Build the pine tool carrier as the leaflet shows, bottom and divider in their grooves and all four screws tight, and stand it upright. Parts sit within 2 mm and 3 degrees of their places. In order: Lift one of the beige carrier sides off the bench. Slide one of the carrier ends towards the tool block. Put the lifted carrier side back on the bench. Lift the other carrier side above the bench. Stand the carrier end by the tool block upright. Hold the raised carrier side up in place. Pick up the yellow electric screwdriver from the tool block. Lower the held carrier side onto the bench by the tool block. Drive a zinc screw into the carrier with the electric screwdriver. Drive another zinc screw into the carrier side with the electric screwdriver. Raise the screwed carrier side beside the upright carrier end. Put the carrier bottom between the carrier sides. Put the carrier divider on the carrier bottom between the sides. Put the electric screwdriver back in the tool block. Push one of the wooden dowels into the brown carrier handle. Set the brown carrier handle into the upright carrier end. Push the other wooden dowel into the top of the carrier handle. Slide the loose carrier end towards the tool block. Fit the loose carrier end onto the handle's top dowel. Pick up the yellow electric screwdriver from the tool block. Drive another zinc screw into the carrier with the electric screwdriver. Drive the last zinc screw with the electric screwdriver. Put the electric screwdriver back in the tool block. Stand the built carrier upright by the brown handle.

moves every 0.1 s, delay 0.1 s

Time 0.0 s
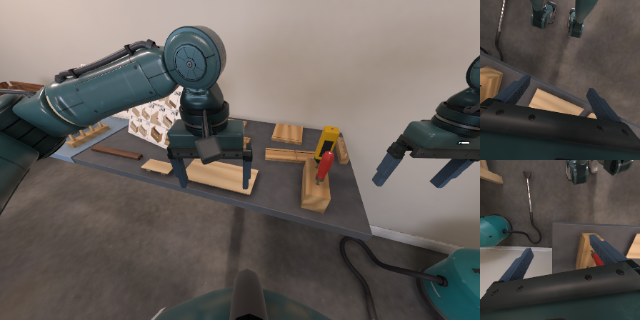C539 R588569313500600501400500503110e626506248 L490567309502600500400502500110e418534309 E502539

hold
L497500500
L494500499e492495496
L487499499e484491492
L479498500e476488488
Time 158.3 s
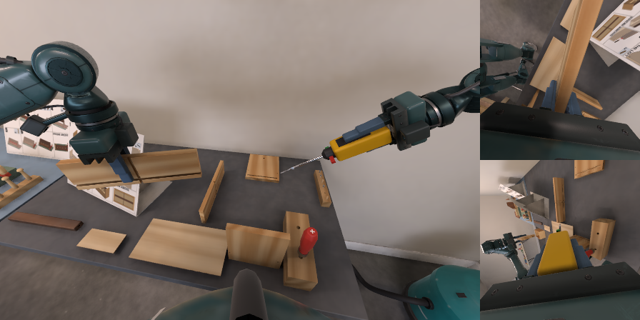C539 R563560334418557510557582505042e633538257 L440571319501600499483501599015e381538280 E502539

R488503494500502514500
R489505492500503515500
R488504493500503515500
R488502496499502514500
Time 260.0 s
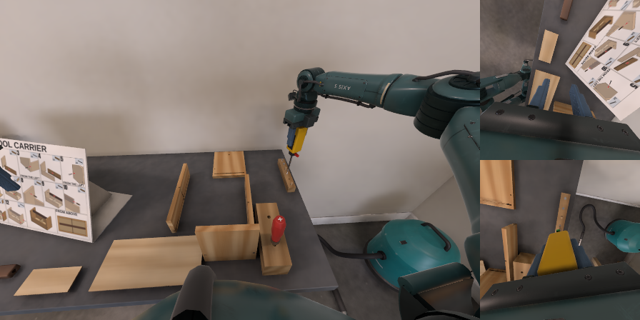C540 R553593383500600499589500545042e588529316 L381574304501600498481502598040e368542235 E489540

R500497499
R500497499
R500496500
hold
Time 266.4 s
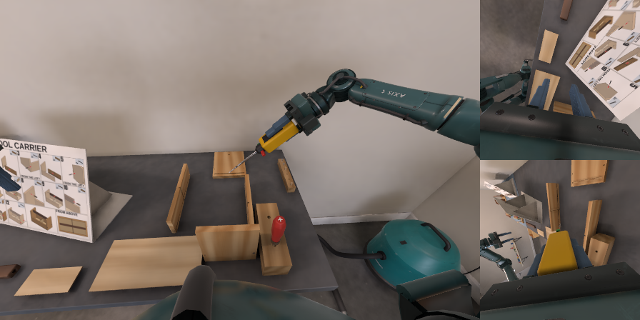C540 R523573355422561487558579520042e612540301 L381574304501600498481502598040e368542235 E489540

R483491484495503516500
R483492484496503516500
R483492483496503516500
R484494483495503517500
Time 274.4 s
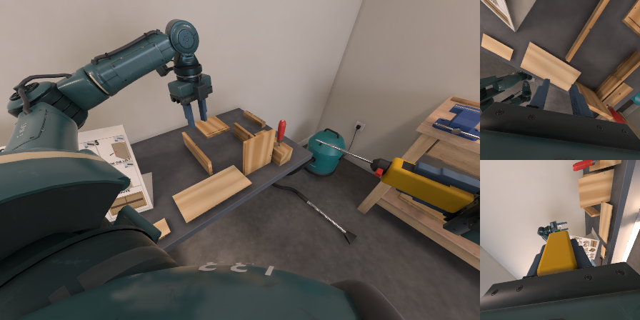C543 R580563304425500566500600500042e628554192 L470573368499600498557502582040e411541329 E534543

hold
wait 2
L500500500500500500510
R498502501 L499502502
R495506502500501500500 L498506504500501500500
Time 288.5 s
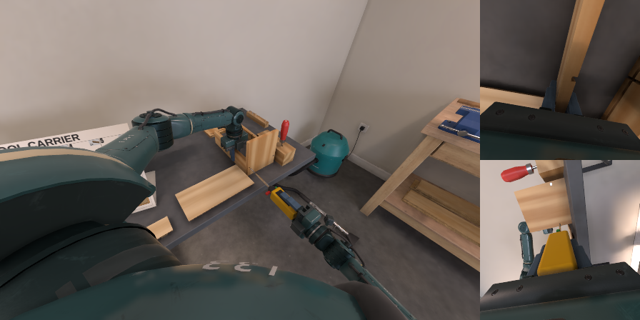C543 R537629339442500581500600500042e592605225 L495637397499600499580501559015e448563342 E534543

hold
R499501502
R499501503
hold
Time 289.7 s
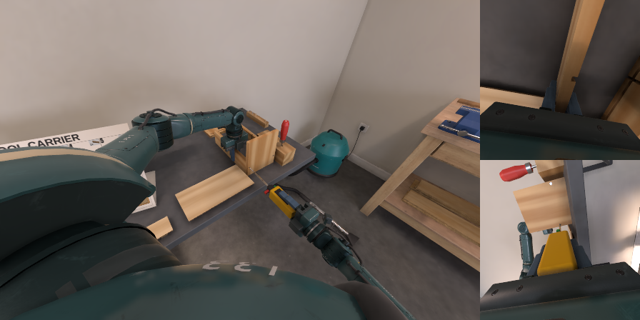C543 R536629340442500581500600500042e591605226 L495637397499600499580501559015e448563342 E534543

R499500503
R499500503
R499501503
R499501503
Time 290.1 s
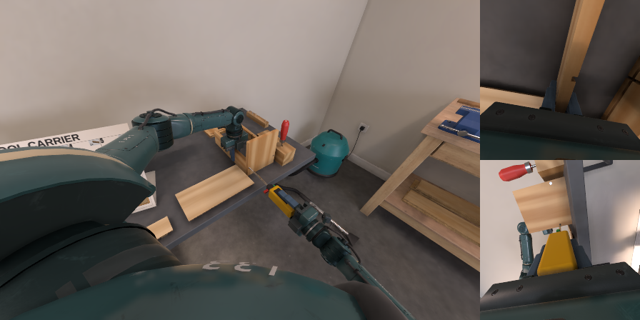C543 R535629341442500581500600500042e590605227 L495637397499600499580501559015e448563342 E534543

L499513499
R499500503
hold
R499501503
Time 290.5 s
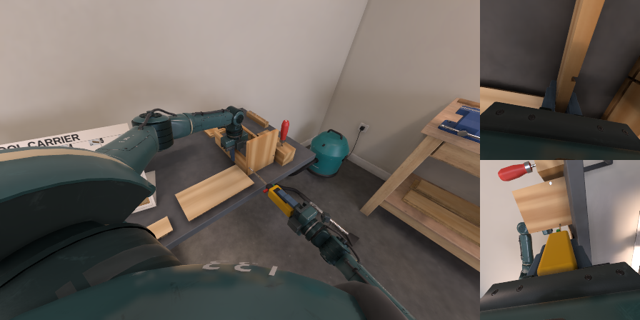C543 R535628341442500581500600500042e590605228 L495637397499600499580501559015e448563342 E534543

R499501503
R499500503
R499500503
hold
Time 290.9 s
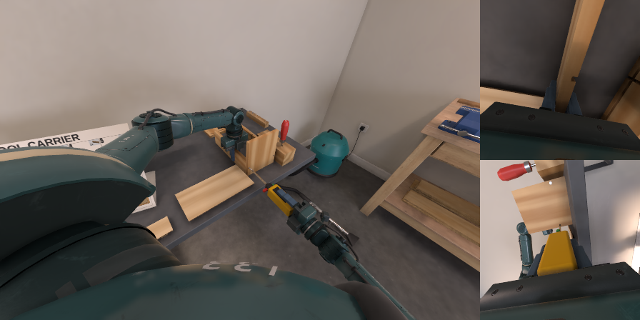C543 R535629342442500581500600500042e590605228 L495637397499600499580501559015e448563342 E534543

R499501502
R499501503
hold
R499500503
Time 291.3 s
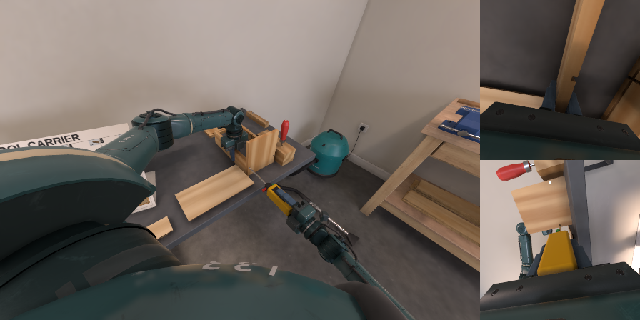C543 R534629343442500581500600500042e589605229 L495637397499600499580501559015e448563342 E534543

hold
R499501503
R499501503
R499500503
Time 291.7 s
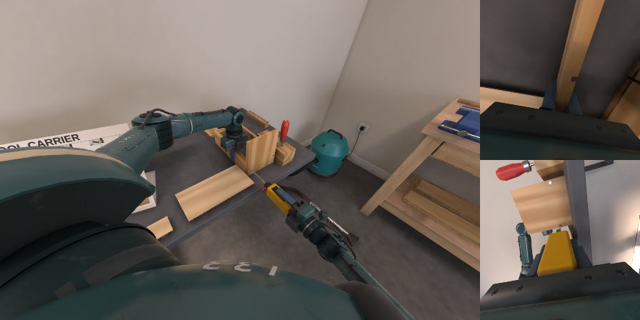C543 R534629343442500581500600500042e589605229 L495637397499600499580501559015e448563342 E534543

R499500503
hold
R499501503 L499514499
hold
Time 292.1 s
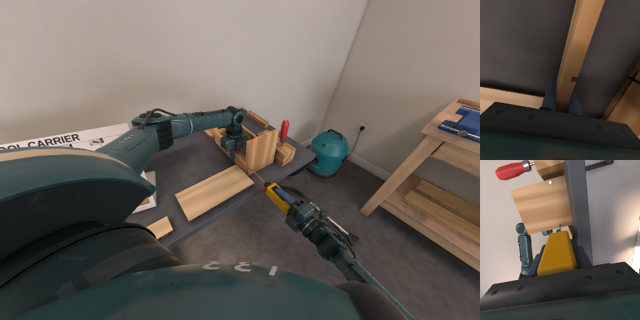C543 R534629344442500581500600500042e588605230 L495637397499600499580501559015e448563342 E534543

R500501501
hold
hold
hold
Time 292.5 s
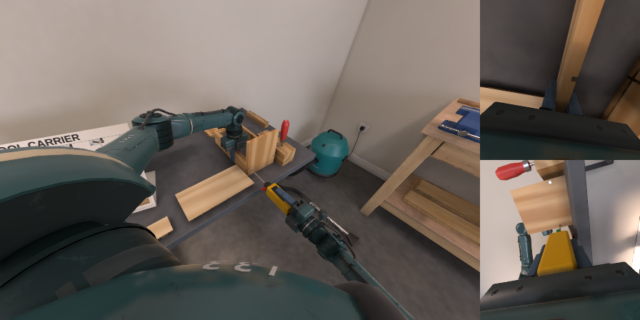C543 R534629343442500581500600500042e588605230 L495637397499600499580501559015e448563342 E534543

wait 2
R499500502
R499500503
hold
R499500503
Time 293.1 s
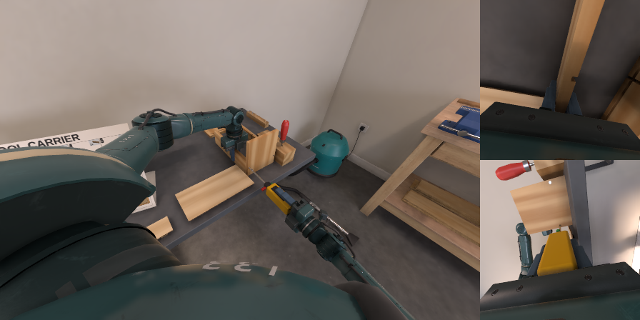C543 R534629344442500581500600500042e588605230 L495637397499600499580501559015e448563342 E534543

hold
hold
hold
hold
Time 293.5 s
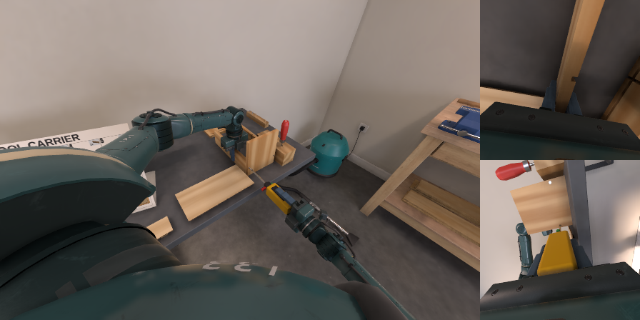C543 R534629344442500581500600500042e588605230 L495637397499600499580501559015e448563342 E534543

hold
hold
hold
hold
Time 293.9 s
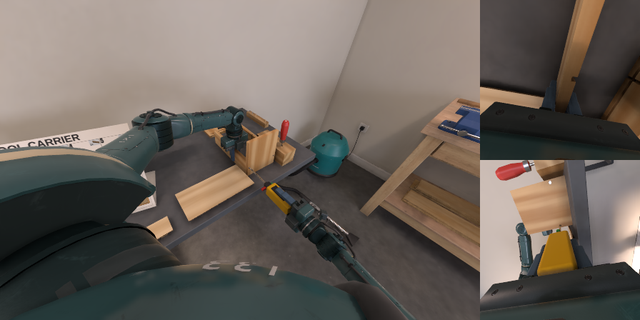C543 R534629344442500581500600500042e588605230 L495637397499600499580501559015e448563342 E534543

hold
hold
R499501502
hold
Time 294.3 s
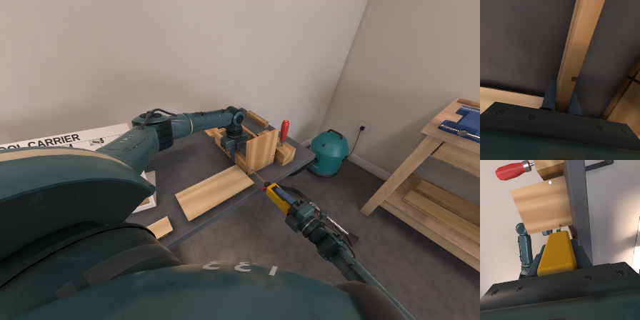C543 R534629344442500581500600500042e588605230 L495637397499600499580501559015e448563342 E534543

hold
R500500501
R501500501
R502501500
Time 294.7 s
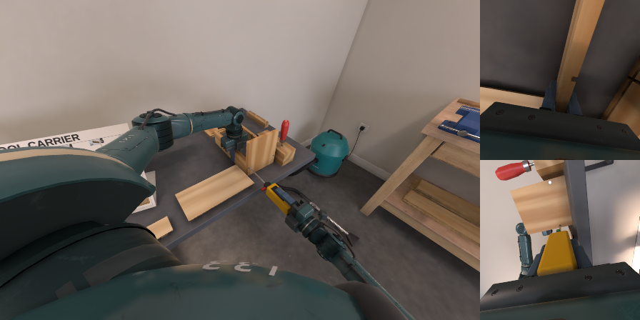C543 R534629343442500581500600500042e588605230 L495637397499600499580501559015e448563342 E534543

hold
R501501500
hold
hold
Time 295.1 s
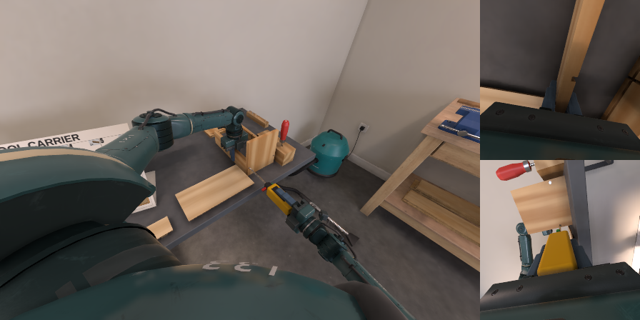C543 R534629343442500581500600500042e589605229 L495637397499600499580501559015e448563342 E534543

hold
hold
hold
hold
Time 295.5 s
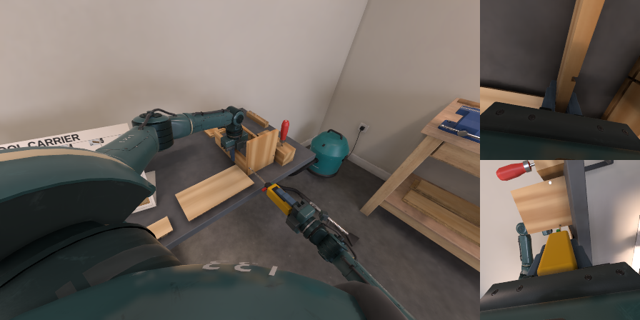C543 R534629343442500581500600500042e589605229 L495637397499600499580501559015e448563342 E534543

hold
hold
hold
hold
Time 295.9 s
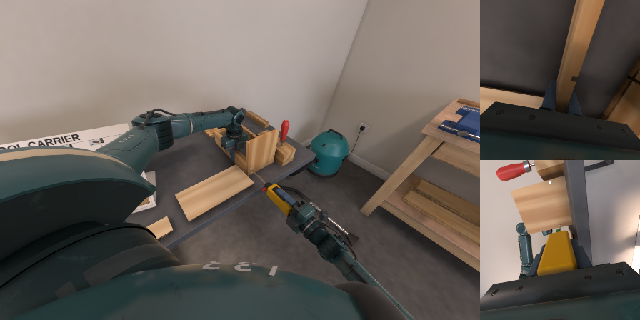C543 R534629343442500581500600500042e589605229 L495637397499600499580501559015e448563342 E534543

hold
R500501501
hold
hold
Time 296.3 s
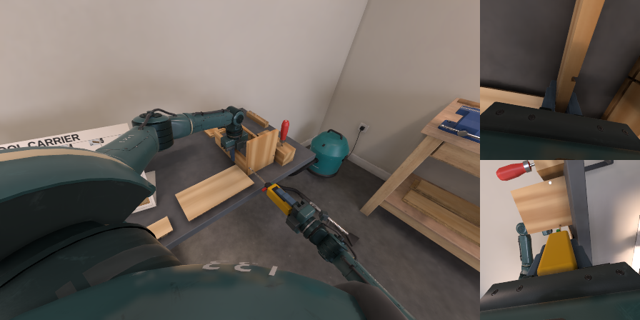C543 R534629343442500581500600500042e589605229 L495637397499600499580501559015e448563342 E534543

hold
hold
hold
hold
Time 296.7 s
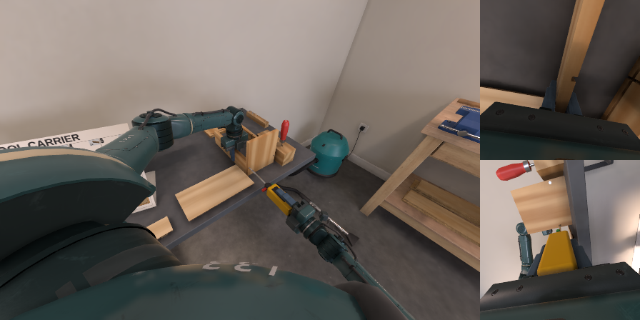C543 R534629343442500581500600500042e589605229 L495637397499600499580501559015e448563342 E534543

hold
hold
hold
hold
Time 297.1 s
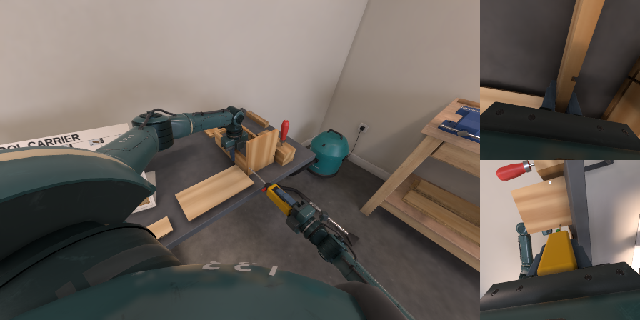C543 R534629343442500581500600500042e589605229 L495637397499600499580501559015e448563342 E534543

hold
R501500502500499500500
hold
hold
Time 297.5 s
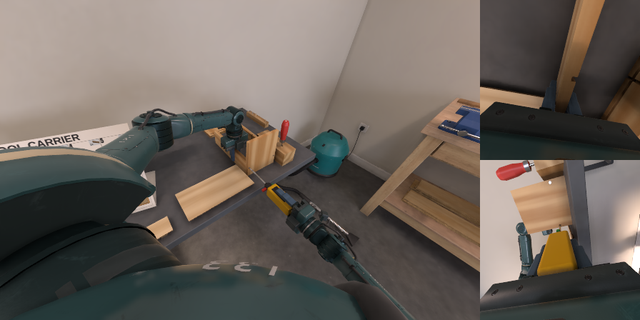C543 R534628343441500581500600501042e589605229 L495637397499600499580501559015e448563342 E534543

hold
hold
hold
hold
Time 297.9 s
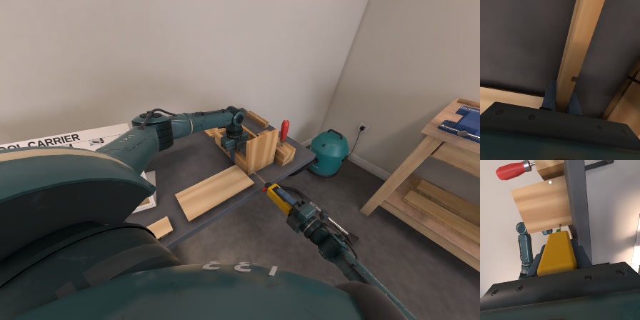C543 R534629343441500581500600500042e589605229 L495637397499600499580501559015e448563342 E534543

hold
hold
hold
hold
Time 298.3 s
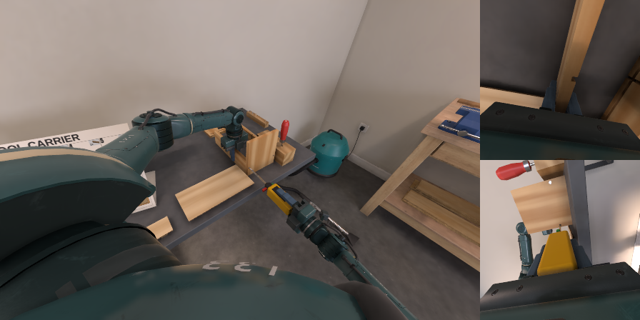C543 R534629343441500581500600500042e589605229 L495637397499600499580501559015e448563342 E534543

hold
hold
hold
hold
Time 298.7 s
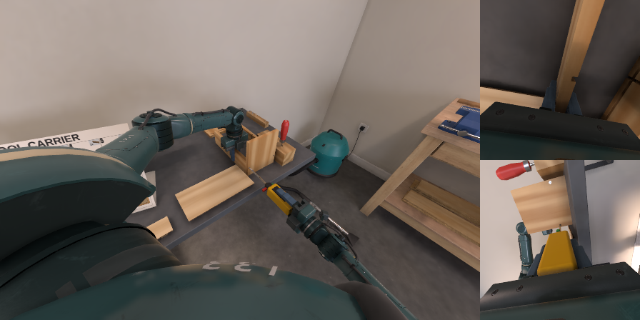C543 R534629343441500581500600500042e589605229 L495637397499600499580501559015e448563342 E534543

hold
hold
hold
hold
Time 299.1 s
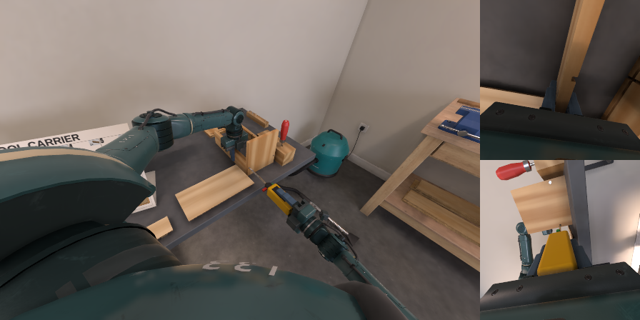C543 R534629343441500581500600500042e589605229 L495637397499600499580501559015e448563342 E534543

hold
R500501502
hold
R499501503
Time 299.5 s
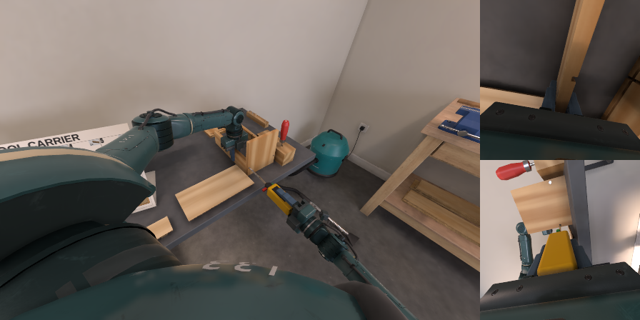C543 R534629343441500581500600500042e589605229 L495637397499600499580501559015e448563342 E534543

hold
R499501503
R499500503
R498500503
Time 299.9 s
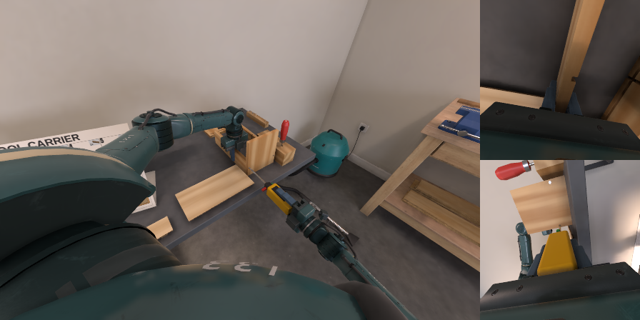C543 R534629344441500581500600500042e589605230 L495637397499600499580501559015e448563342 E534543

hold
R498500503
hold
R499500503
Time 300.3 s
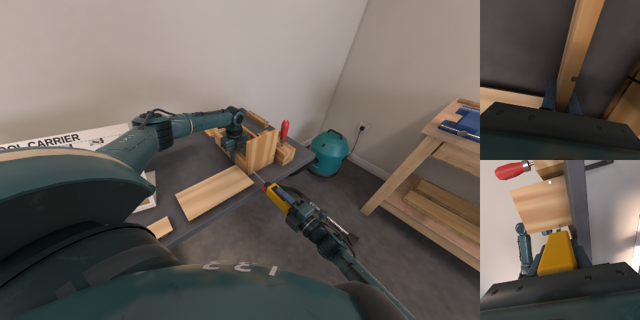C543 R534629344441500581500600500042e589605230 L495637397499600499580501559015e448563342 E534543

hold
R500501502
hold
hold
hold
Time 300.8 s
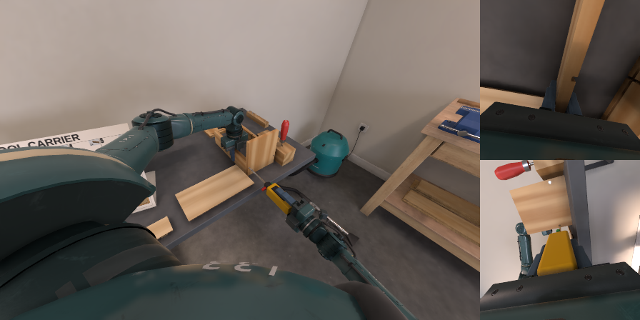C543 R534629344441500581500600501042e589605230 L495637397499600499580501559015e448563342 E534543

hold
hold
R499501503
R498501504
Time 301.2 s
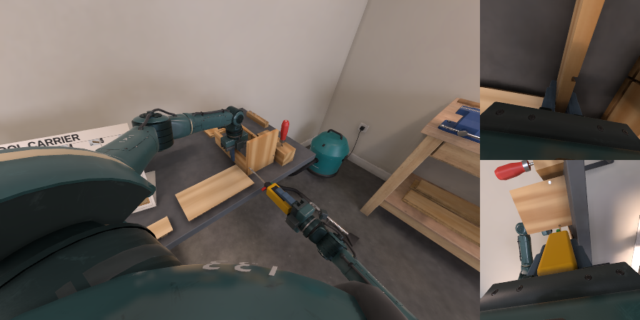C543 R534629344441500581500600500042e589605230 L495637397499600499580501559015e448563342 E534543

hold
R497500505
hold
hold
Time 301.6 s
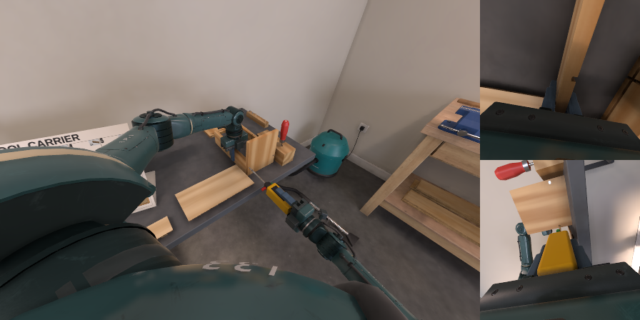C543 R534629344441499581500600501042e588605231 L495637397499600499580501560015e448563342 E534543

hold
hold
hold
hold
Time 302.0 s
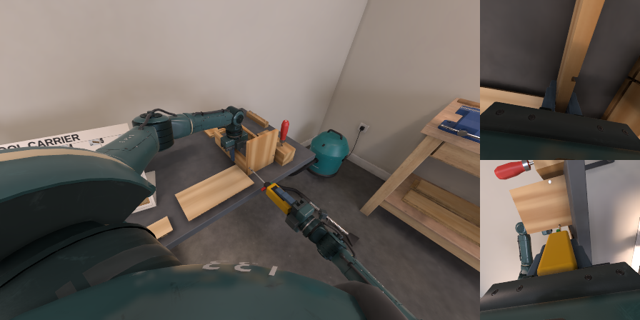C543 R534629344441499581500600501042e588605231 L495637397499600499580501559015e448563342 E534543

hold
hold
hold
hold
